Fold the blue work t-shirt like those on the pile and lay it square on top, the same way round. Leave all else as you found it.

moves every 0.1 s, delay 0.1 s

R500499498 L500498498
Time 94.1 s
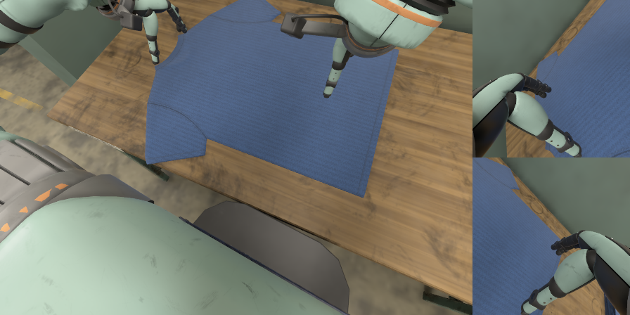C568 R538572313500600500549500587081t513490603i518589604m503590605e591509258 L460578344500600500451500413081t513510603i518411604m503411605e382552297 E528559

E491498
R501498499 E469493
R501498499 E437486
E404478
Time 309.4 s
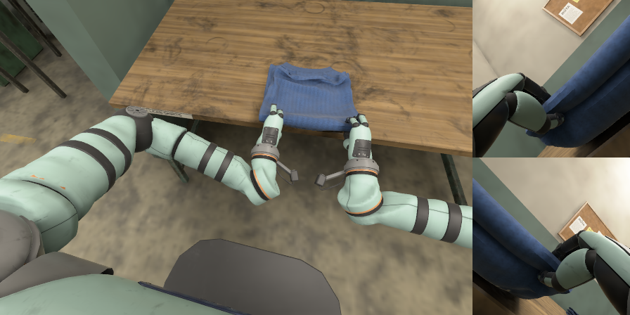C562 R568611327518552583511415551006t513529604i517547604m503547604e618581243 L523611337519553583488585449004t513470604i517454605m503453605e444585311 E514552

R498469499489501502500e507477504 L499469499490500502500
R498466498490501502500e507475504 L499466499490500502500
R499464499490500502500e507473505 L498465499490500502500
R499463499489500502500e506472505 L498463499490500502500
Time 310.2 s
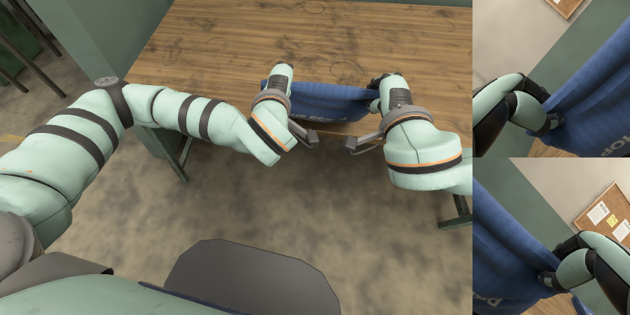C562 R567583326514577562517436575006t513529604i518546605m503547604e624558246 L522583336514577562482564425004t513470604i517454605m503453605e442573316 E514552

R498466497492500502500 L499466497492500502500
R498468496493501502500 L498469496494500501500
R497469495494501501500 L498470496495500501500e511490503
R497470495494500501500 L498470496494500501500e510484504
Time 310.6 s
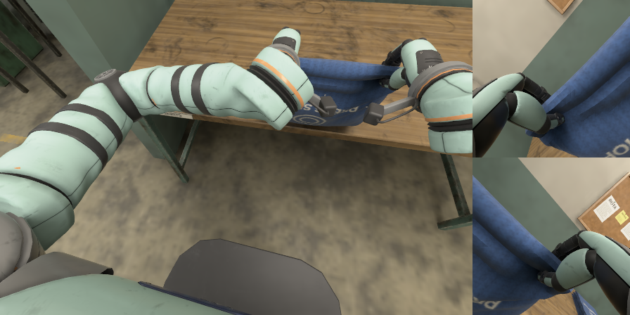C562 R567569324512584553519446582006t513529604i518546605m503547604e624546248 L522569335512585552480553418004t513470604i517454605m503453605e446570317 E514552

R498472495494500501500 L497471495494500501500e506475506
R498473495494500501500 L497473494495500502500e501465507
R497474495495500501500 L497474494495500502500e498463506
R497475495495500501500 L497476494495500501500e497465503
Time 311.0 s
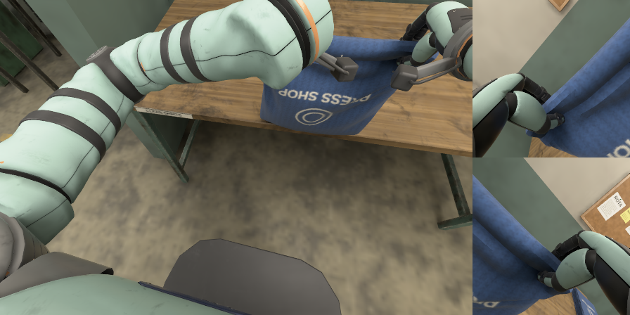C562 R566558322510589545520454587006t513529604i518546605m503547604e623537248 L521558333510589544479546414004t513470604i517454605m503453605e448559319 E514552

R497478495495500501500 L497478495496500500500e497466501
R497480495496500501500 L498480495496500500500e495467500
R498482495497500501500 L498482495496500501500e495469499
R498484496497500500500 L498483496497500501500e496474498
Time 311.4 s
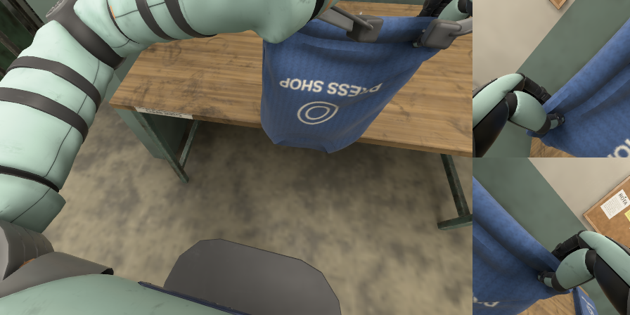C562 R565549320509592538521461590005t513529604i518546605m503547604e622530248 L521549331509592539479540411004t513470604i517454605m503453605e447543320 E514552

R498486496497501500500 L498485496497500500500e496481498
R498487496498501500500 L498488496497500500500e497486498
R498490497498500501500 L498490496e498489498
R499493498 L498492497e498494499
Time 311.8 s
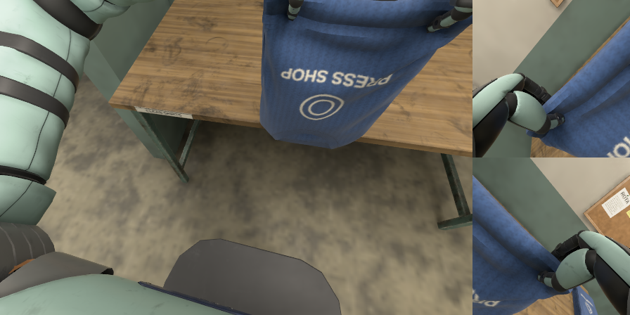C562 R565543319508594534522465591005t513529604i517546605m503547604e621526248 L520543330508594534478535409004t513470604i517454605m503453605e445532319 E514552

L498496498499500500500e498499500
L499498499e500501500
hold
R498498499
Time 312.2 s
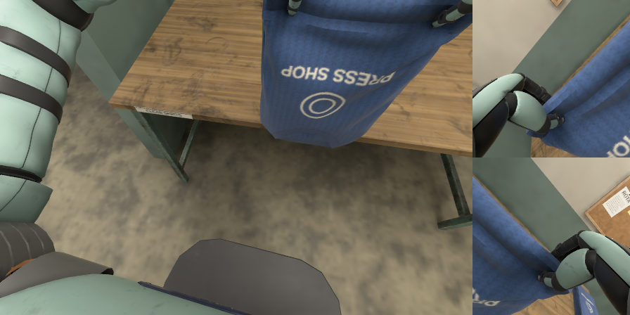C562 R565542319507594533522466591005t513529604i517546605m503547604e620525248 L520542330508594533478534409004t513470604i517454605m503453605e444529319 E514552

hold
hold
L498498498
hold
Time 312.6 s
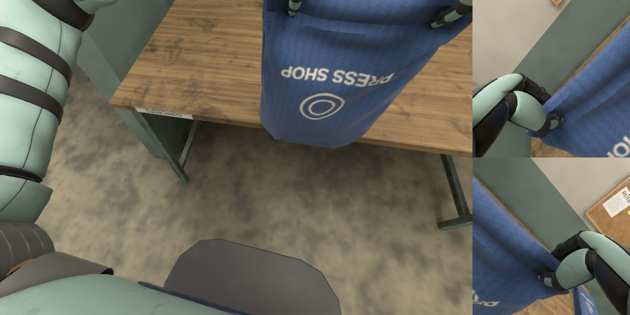C562 R565542319507594533522466591005t513529604i517546605m503547604e620525248 L520542330508594533478534409004t513470604i517454605m503453605e444529319 E514552

hold
hold
hold
hold
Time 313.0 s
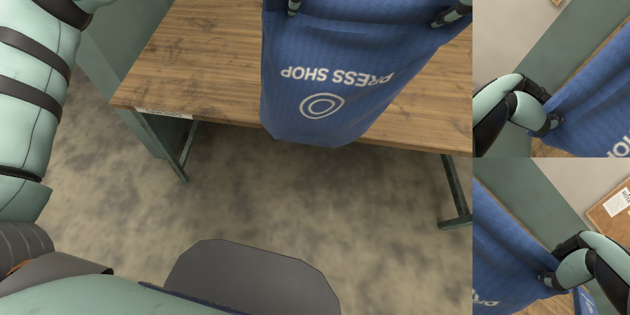C562 R565542319507594533522466591005t513529604i518546605m503547604e620525248 L520542330508594533478534409004t513470604i517454605m503453605e444529319 E514552

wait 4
E498499
E482496
E453489
E419482
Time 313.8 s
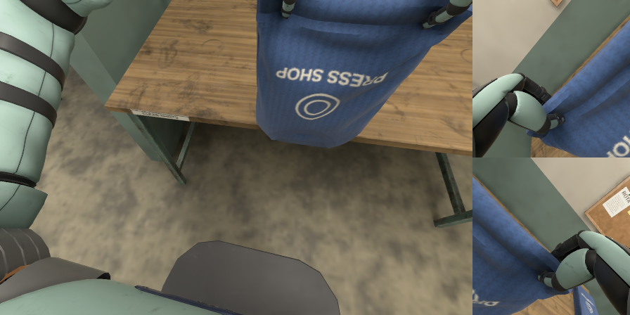C562 R561542321506594534518466592005t513529604i518546605m503547604e620526253 L516542330507594533482534408004t513470604i517454605m503453605e440529316 E512551

E392475
R499497498 E379473
E384474
R499498498 E406479
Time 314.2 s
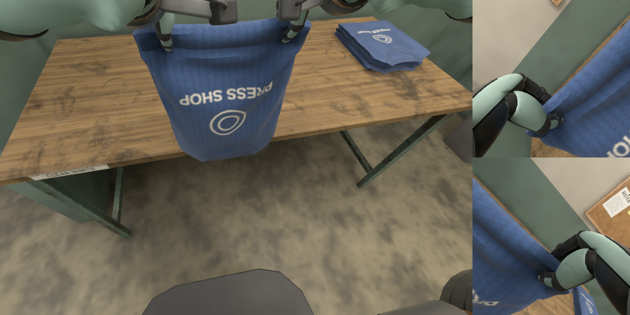C555 R508544338489594532471466589005t513529604i517546605m503547604e592528307 L464544324489594532529534411004t513470604i517454605m503453605e405532275 E482545

E440486
hold
hold
hold
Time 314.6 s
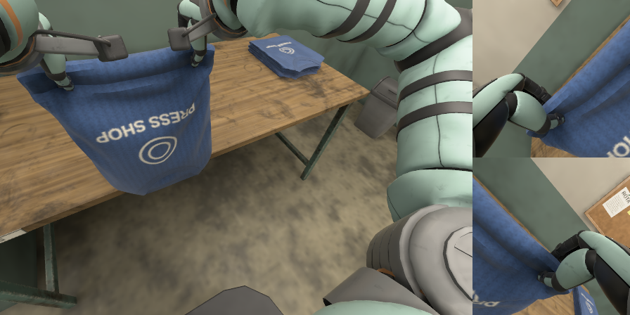C551 R485545337482594529453466581005t513529604i517546605m503547604e574529324 L445546314483594529547534419004t513470604i517454605m503453605e398533254 E470542

hold
hold
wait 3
B502496500
B507488500
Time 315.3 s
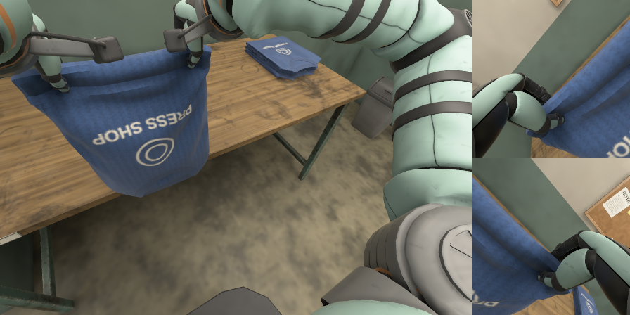C551 R485545337482594529453466581005t513529604i517546605m503547604e574529325 L445546314483594530547534419004t513470604i517454605m503453605e398533254 E470542

B512479501
B517471501
B522463501
B526456502
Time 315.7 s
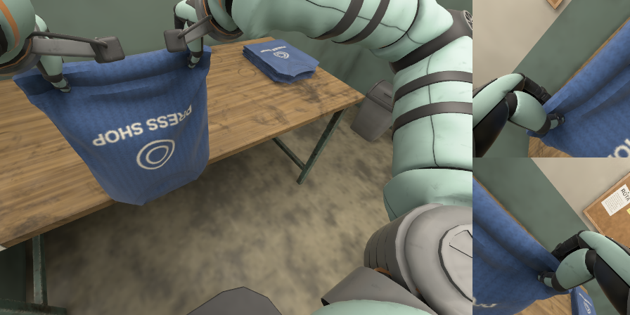C551 R485546337483594529453466581005t513529604i517546605m503547604e574530323 L445546315483594530547534419004t513470604i517454605m503453605e397534253 E470542

B529450502
B532446502
B533444502
B533444502
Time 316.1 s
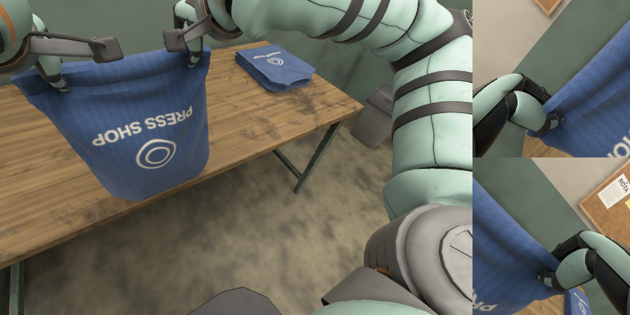C551 R485546337482594529453466581005t513529604i517546605m503547604e574529324 L445546314483594529547534419004t513470604i517454605m503453605e398533254 E470542

B533444502
B532445501
L500498497 B530449501
B528454502
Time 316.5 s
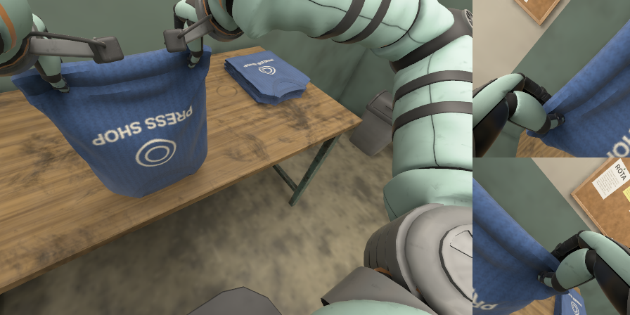C551 R485546337482594529453466581005t513529604i517546605m503547604e572529321 L445546314483594529547534419004t513470604i517454605m503453605e396533251 E470542

B524460502
B519467501
B514475501
B509484500
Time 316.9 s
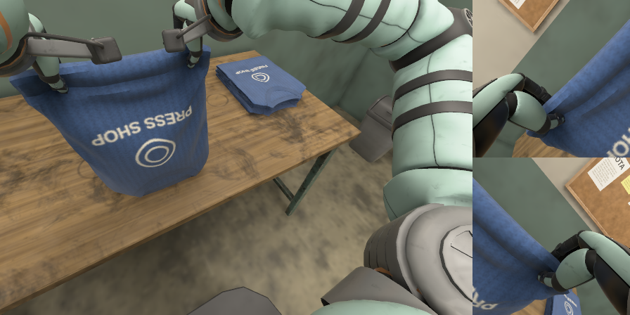C551 R485546336482594529453466581005t513529604i517546605m503547604e573529323 L445546313483594529547534419004t513470604i517454605m503453605e397533252 E470542

hold
hold
hold
hold
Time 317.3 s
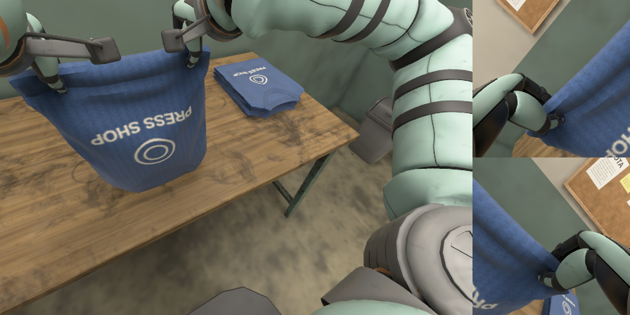C551 R484545336482594529453466581005t513529604i517546605m503547604e573529324 L445546313483594530547534419004t513470604i517454605m503453605e397533253 E470542

hold
hold
hold
hold
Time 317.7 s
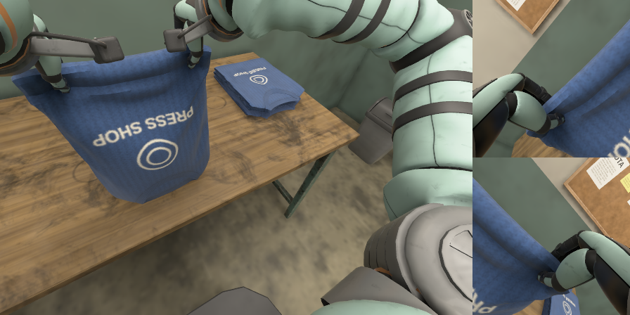C551 R485546337482594529453466581005t513529604i517546605m503547604e574529324 L445546314483594529547534419004t513470604i517454605m503453605e397533253 E470542

hold
hold
hold
R500499499
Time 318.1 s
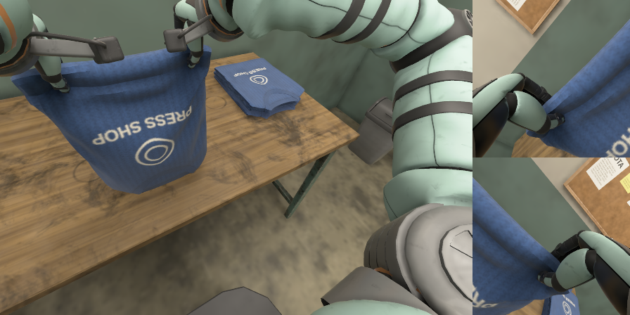C551 R485545337482594529453466581005t513529604i517546605m503547604e574529324 L445546314483594529547534419004t513470604i517454605m503453605e398533254 E470542

hold
hold
hold
hold
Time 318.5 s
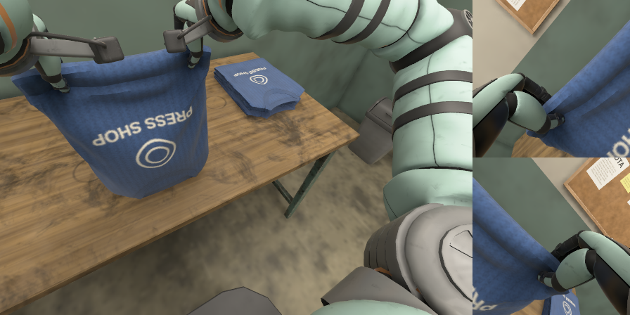C551 R485546337482594529453466581005t513529604i517546605m503547604e574529324 L445546314483594529547534419004t513470604i517454605m503453605e397533254 E470542

hold
hold
hold
hold
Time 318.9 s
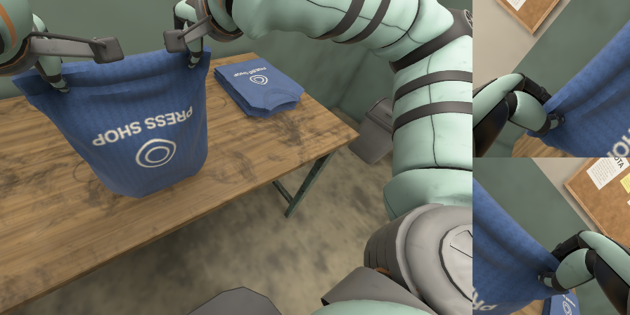C551 R485546337482594529453466581005t513529604i517546605m503547604e574529324 L445546314483594529547534419004t513470604i517454605m503453605e397533254 E470542

hold
hold
hold
hold
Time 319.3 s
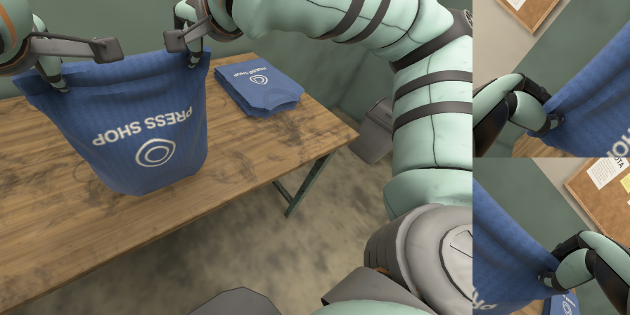C551 R485546337482594529453466581005t513529604i517546605m503547604e574529324 L445546314483594529547534419004t513470604i517454605m503453605e398533254 E470542

hold
hold
hold
hold
B501496500
